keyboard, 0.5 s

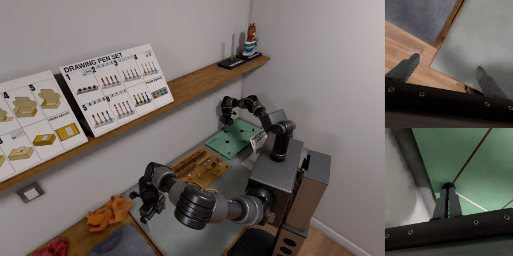R 247 1153 1529, 0 100 0, 70 0 -71, 4. L -197 891 545, 0 100 0, 49 0 87, 110. Base. Camera 1201, -2 59 80, 100 4 0

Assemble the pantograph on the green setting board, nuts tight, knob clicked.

R> r2 z14
